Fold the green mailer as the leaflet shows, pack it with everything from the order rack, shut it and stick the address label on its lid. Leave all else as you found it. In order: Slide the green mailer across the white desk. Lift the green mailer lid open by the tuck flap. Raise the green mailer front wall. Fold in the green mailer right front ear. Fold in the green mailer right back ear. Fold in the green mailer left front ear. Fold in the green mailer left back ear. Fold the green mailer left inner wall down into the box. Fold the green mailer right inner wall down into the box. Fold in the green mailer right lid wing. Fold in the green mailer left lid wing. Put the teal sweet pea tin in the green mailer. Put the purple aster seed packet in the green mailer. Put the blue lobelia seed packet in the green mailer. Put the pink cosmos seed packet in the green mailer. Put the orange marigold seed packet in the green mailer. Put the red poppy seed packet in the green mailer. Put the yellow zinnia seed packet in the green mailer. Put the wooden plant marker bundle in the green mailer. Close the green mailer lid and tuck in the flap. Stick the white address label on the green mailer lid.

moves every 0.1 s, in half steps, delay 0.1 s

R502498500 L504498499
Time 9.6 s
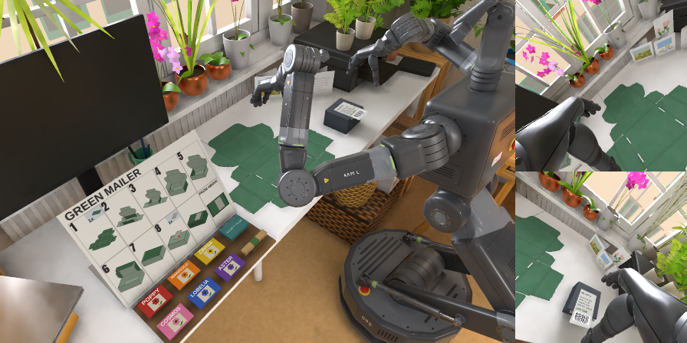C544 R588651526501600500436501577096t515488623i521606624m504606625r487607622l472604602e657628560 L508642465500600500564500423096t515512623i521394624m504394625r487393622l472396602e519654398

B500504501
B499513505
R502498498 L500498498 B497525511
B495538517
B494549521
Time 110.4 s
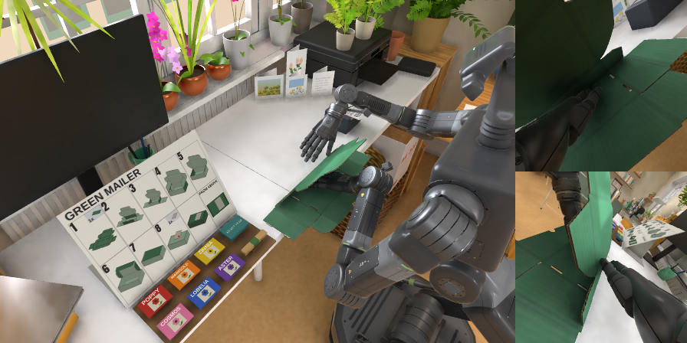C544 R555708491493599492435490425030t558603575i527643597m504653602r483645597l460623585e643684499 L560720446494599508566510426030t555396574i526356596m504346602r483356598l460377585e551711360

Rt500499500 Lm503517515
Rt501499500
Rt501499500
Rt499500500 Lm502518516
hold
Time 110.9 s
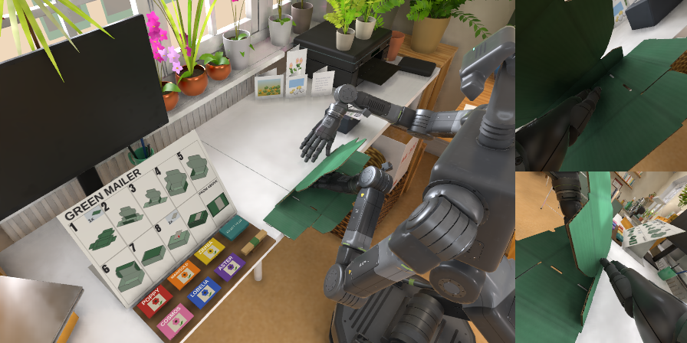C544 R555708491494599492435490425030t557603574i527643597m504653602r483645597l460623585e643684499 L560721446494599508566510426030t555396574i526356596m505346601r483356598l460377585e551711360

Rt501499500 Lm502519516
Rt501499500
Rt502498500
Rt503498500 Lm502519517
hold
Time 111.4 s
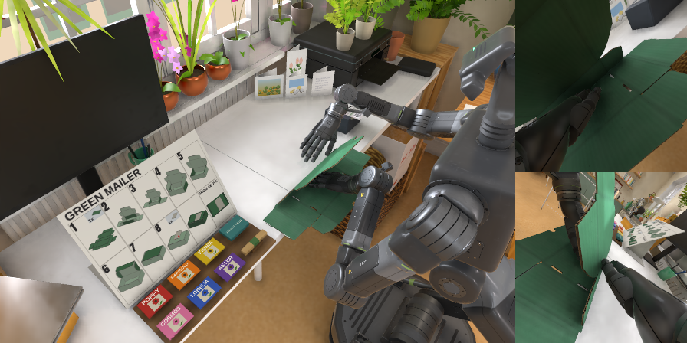C544 R555708491493599492435490425030t554604574i527643597m504653602r483645597l460623585e643684499 L560721446494599508566510426030t555396574i526356596m504347601r483356598l460377585e551711360

Rt504499501
R498496500t503499501
R494492503
R489488508t502499501
R484488513
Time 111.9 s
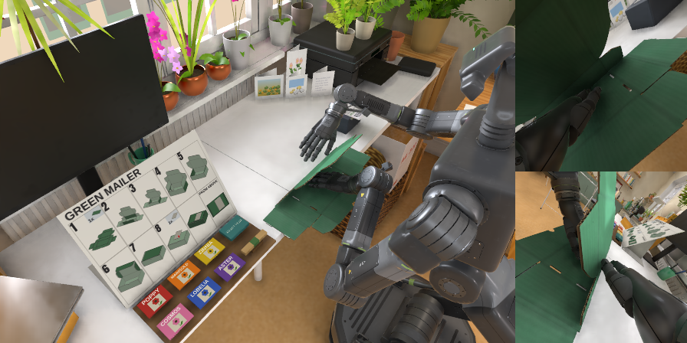C544 R554707491494599492435490425030t554603574i527643597m504653602r483645597l460623585e642683499 L560721446494599508566510426030t555396574i526356596m504346602r483356598l460377585e551711360

R480488515t503500500
R479490518
R477494518
R477496520
R477498520
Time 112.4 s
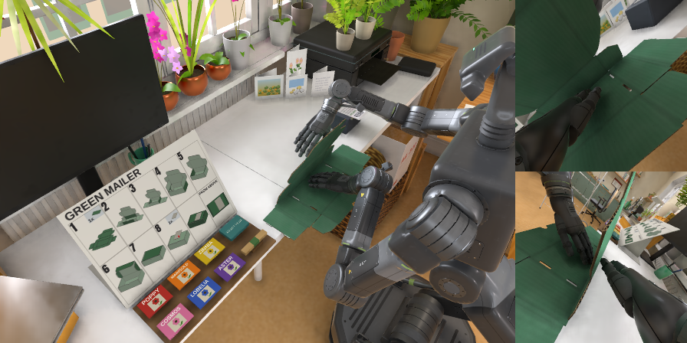C544 R549706496494599492435490425030t557603574i527643597m504653602r483645597l460623585e636681499 L560721446494599508566510426030t555396574i526356596m504347602r483356598l460377585e551711360

R477500518
R477502518t499500500
R478502516 Lm502519518
R482502515
R484504513
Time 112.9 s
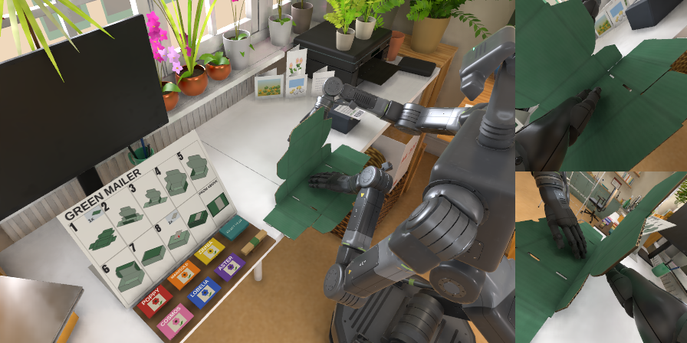C544 R544706500494599492435490425030t556604574i527643597m504653602r483645597l460623585e631678499 L560720446494599508566510426030t555396574i526356596m504346602r483356598l460377585e551711360

R489504508 Lm502518516
hold
hold
R500498500
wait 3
R507496491
R515494483 Lm502517515
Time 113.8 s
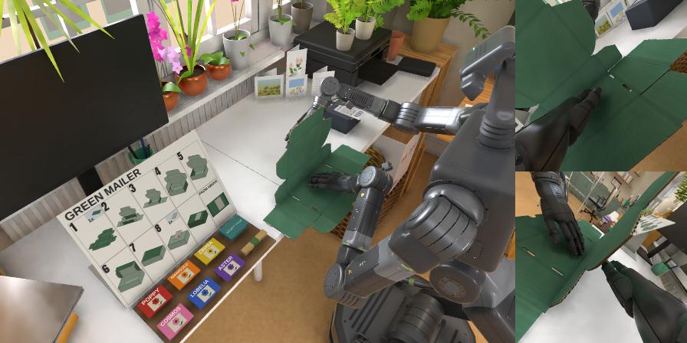C544 R543707501493599492435490425030t556603574i527643597m504653602r483645597l460623585e629677499 L560720446494599508566511426030t555396574i526356596m504346602r483356598l460377585e551711360

R521492480
R523492478 Lm502518515
R523492478
R525496478t502500500
R523498478 Lm502519516
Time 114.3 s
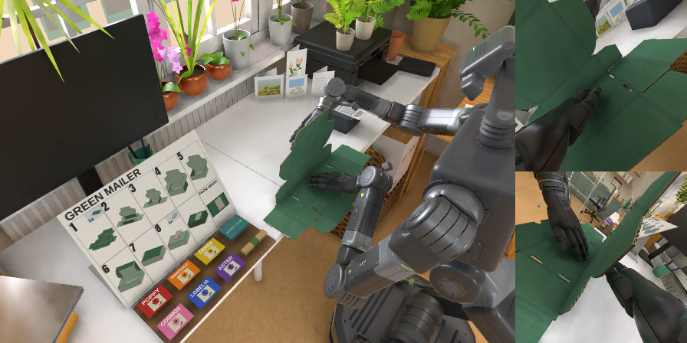C544 R547706497493600493435490425029t555604574i527643597m504653602r483645597l460623585e634680499 L560721446494599508566510426030t555396574i526356596m504347601r483356598l460377585e551711360

R523500478t500501500 Lm502519517
R523502480
R523504478t501500500e527508504 Lm502520517
R521508480 Lm502519517
R519508483
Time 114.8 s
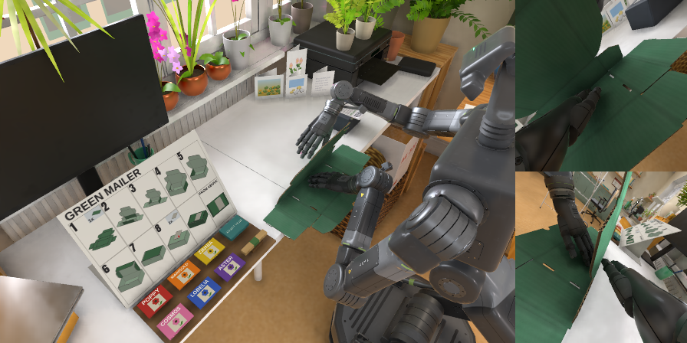C544 R553706492493599493435490425028t554605574i527643597m504653602r483645597l460623585e641683499 L560721446494599508566510426030t555396574i526356596m504347601r483356598l460377585e551711360

R518510485t504499500
R514508488t503499500
R512510488
R510508488
R509506490t504498500
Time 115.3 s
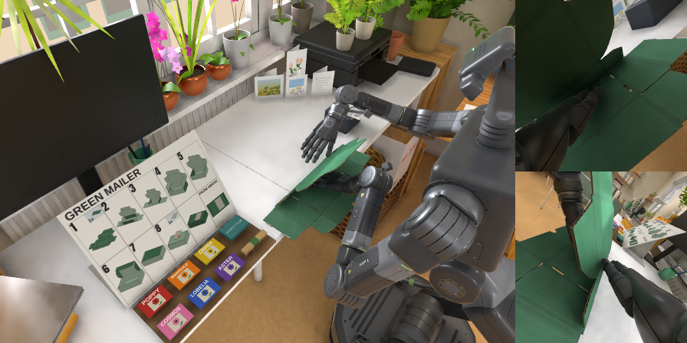C544 R556709489493599492435490425028t554605574i527643597m504653602r483645597l460623585e645685499 L560721446494599508566510426030t555396574i526356596m504347602r483356598l460377585e551711360

R507504495
hold
Rt503499501
Rt502499501 Lm502519518
Rt503499501
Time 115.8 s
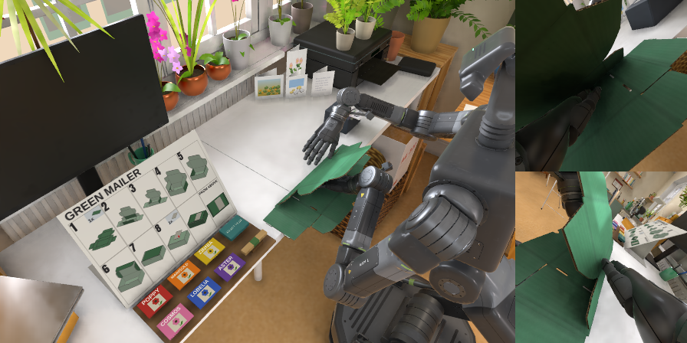C544 R557710488494599492435490425029t554605574i527643597m504653602r483645597l460623585e646685499 L560721446494599508566510426030t555396574i526356596m504346602r483356598l460377585e551711360

Rt504498501
Rt505497501 Lm502518516
hold
Rt505497501
Rt503498501
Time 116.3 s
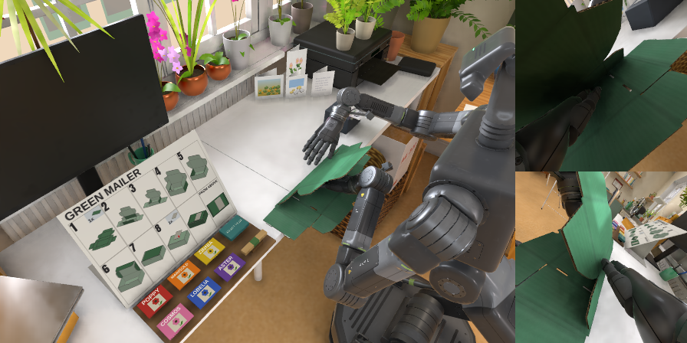C544 R558709488494599492435490425029t554604574i527643597m504653602r483645597l460623585e646685499 L560720446494599508566511426030t555396574i526356596m504347602r483356598l460377585e551711360

R498496500t504498501
R493492505502498500500
R487486510t505498500
R482486513
R478486516502500502500
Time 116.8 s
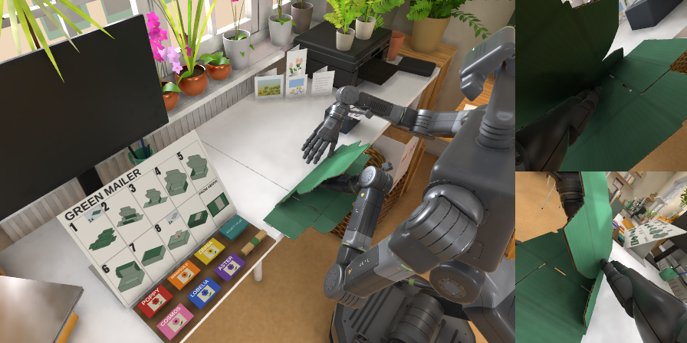C544 R556708490494600493435491425030t557603575i527643597m504653602r483645597l460623585e643684499 L560720446494599508566511426030t555396574i526356596m504346602r483356598l460377585e551711360

R478488516t500501500 Lm502518515
R479490518
R477490518t499500500
R477492518t501499500 Lm502518516
R477494518 Lm502519516
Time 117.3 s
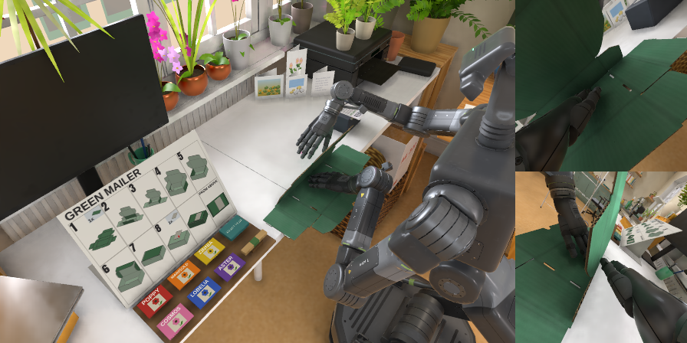C544 R551706494494600493435491425030t557603574i527643597m504653602r483645597l460623585e639682500 L560721446494599508566510426030t555396574i526356596m504347601r483356598l460377585e551711360

R477500520t500501500
R477500518t498501500 Lm502519517
R479502518
R481502517t498501500
R482502515
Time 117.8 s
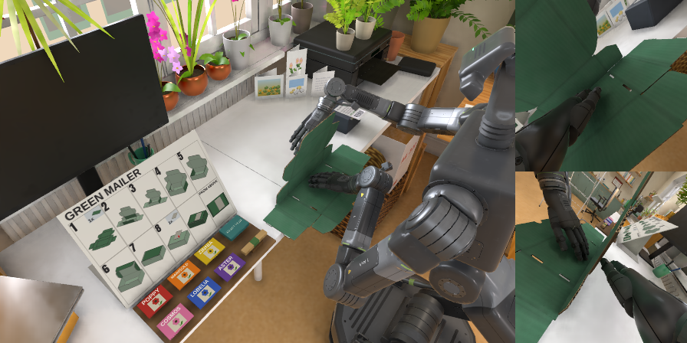C544 R546706499493600493435491425030t556604574i527643597m504653602r483645597l460623585e632678499 L560720446494599508566510426030t555396574i526356596m504347602r483356598l460377585e551711360

R487502510
R493500505
hold
hold
hold
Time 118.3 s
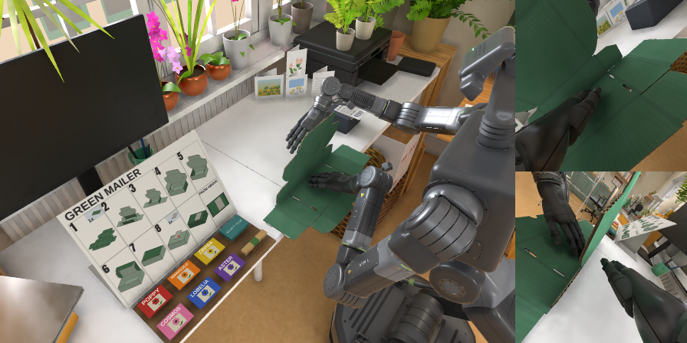C544 R543707501493600493435491425029t555604574i527643597m504653602r483645597l460623585e629678499 L560721446494599508566510426030t555396574i526356596m504347602r483356598l460377585e551711360

R491504495 L503506495491500495500
R485510492 L505498495493498495500
R478516489 L507494495493496495500
R478516491500500500500 L507492495491496493500m501516514
R480516491 L506494497490496491500
R480516491 L502494500490496491500m499514512
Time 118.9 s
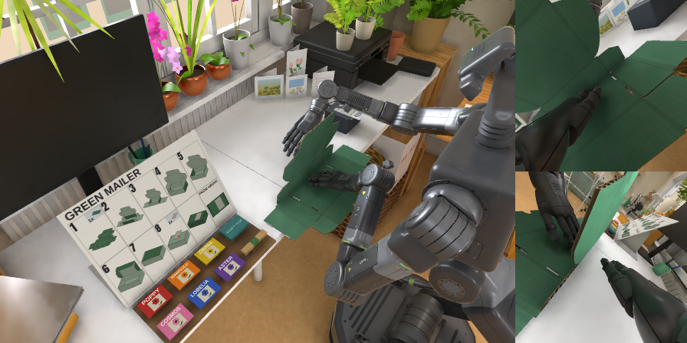C544 R540709500493600493435491425029t555604574i527643597m504653602r483645597l460623585e627678498 L561719446493600507568510427027t555396574i526356596m506352608r483356598l460377585e552711362

R478518491500500500500 L496500501m499512510
R478516491 L492504503m499510508
R485510494 L488508504m499508506
L487508506m498506505
L483508507m498504503
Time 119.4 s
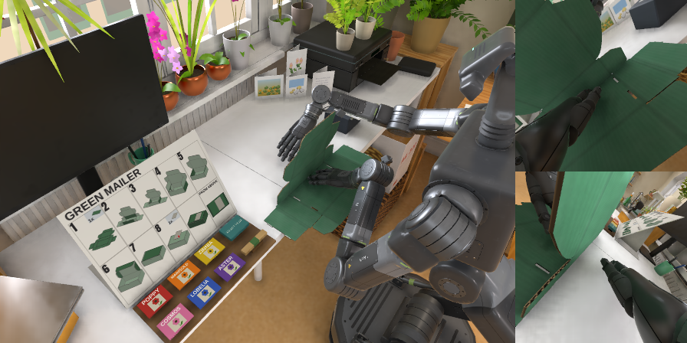C544 R535713498494600493435490425029t555604574i527643597m504653602r483645597l460623585e622678495 L560717447495600505569507428025t555396574i526356596m506357612r483356597l460377585e552711365

L483508507m497503502
L485506505m498502501
L487506504m498501501
L490502502493498493500m498500501
L495496497490498491500m498500500
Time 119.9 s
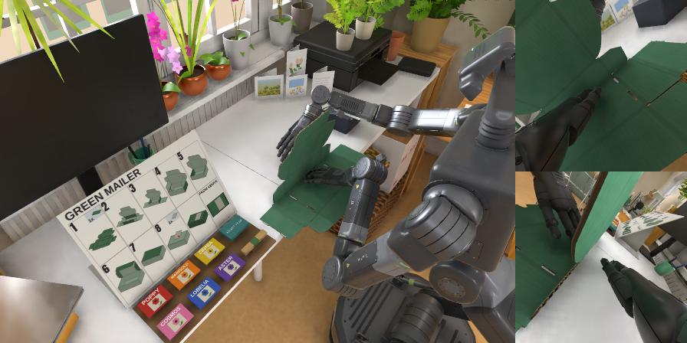C544 R535714498493600493435490425029t555604574i527643597m504653602r483645597l460623585e622678495 L556717449495600505569507428026t555396574i526356596m505354609r483356597l460377585e551710366

L502488489486498486500m498500500
L509482482483498483500
L511480482485498484500m499500500
L512480486490500487500m499500500e487488520
L516480497494504491500e413446523
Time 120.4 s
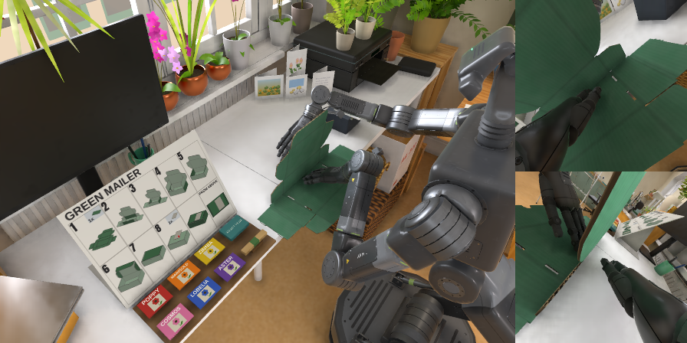C544 R535714498494600493435490425029t555604574i527643597m504653602r483645597l460623585e622678495 L558714446505600494570492429028t555396574i526356596m503349605r483356597l460377585e551709371

L511484490492502491500m501498497e342392524
L502486477486496488500i501500500m501497497e356386522
L499482470479494483500e412416519
L505474479478496477500m501499499e459448521
L504470489476498476500m501499499e467452524
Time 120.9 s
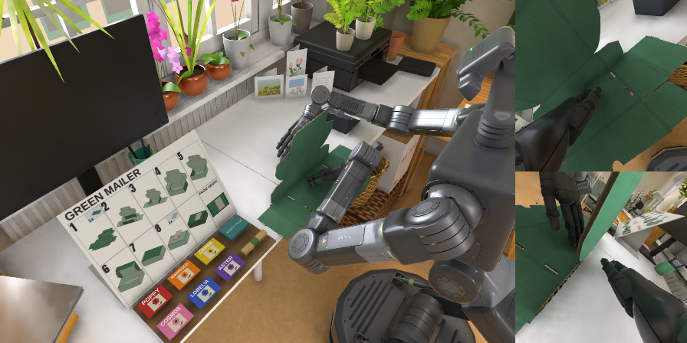C544 R535714498494600493435490425029t555604574i527643597m504653602r483645597l460623585e622678495 L560711442515598484569478431030t555396574i527356596m504346602r483356597l460377585e526689376

L499468492475498474500e467448524
L497468494473498474500m500500499e471450521
L493472497475498474500m500499499e477458518
L490474502475498474500m500501500e483462519
L488476504475500474500e487466516
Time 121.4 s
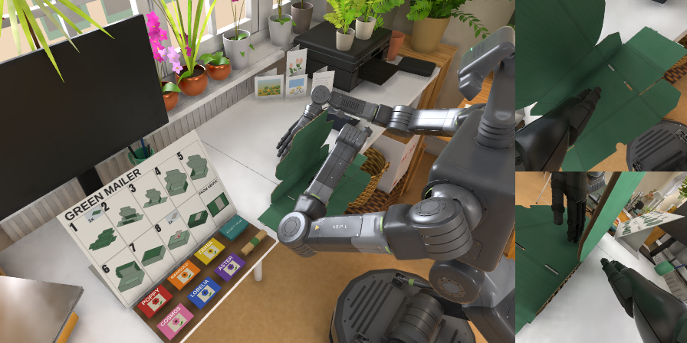C544 R535714498494600493435490425029t555604574i527643597m504653602r483645597l460623585e622678495 L560704440533589467564454438030t555396574i527356596m504346601r483356597l460377585e521680380

L489476506476500476500m500501501e489466518
R502498498 L492484503483500483500
hold
Lm499500500
hold
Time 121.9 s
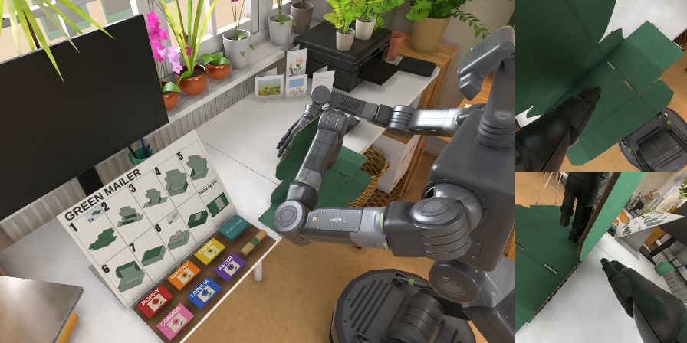C544 R535714498494600493435490425029t555604574i527643597m504653602r483645597l460623585e622678495 L558699441546576455555435447030t555396574i527356596m505347602r483356597l460377585e519674383

Lm499499498
Lm499500499
L502500498m499500498
R500496498 Lm499499497
Lm499499497
Lm499498495
Lm499497494
Lm499497494
Lm499497494
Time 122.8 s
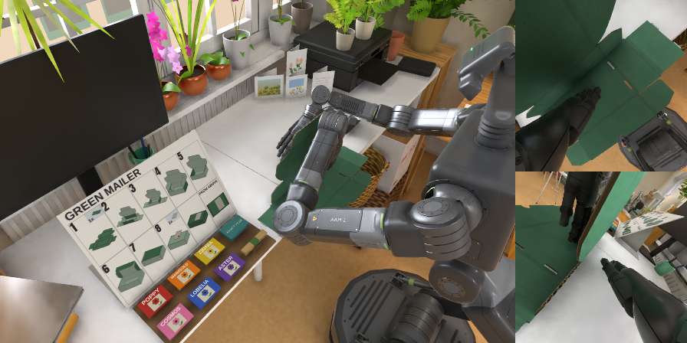C544 R535714498494600493435490425029t555604574i527643597m504653602r483645597l460623585e622678495 L558699441546576455555435447031t555396574i527356596m504345598r483356597l460377585e519674383

L500500500m499499497
L499504504m500501501
L497508507502498500500m501502505
L499510504m501502505
L500512500m502502504
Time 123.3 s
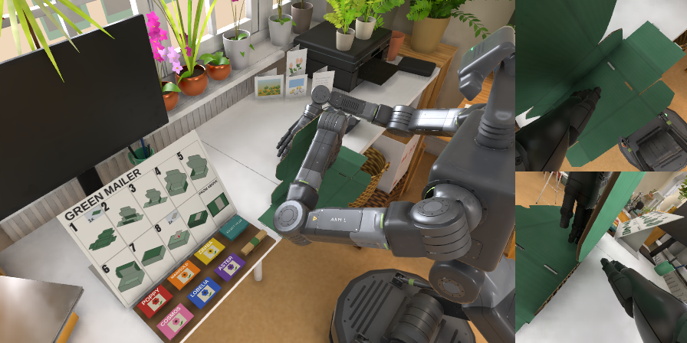C544 R535713498493600493435490425029t555604574i527643597m504653602r483645597l460623585e622678495 L558700442546577455555436447031t555396574i527356596m502345597r483356597l460377585e519674384

L500512498m503502503
L500510498
Lm504502503
hold
hold
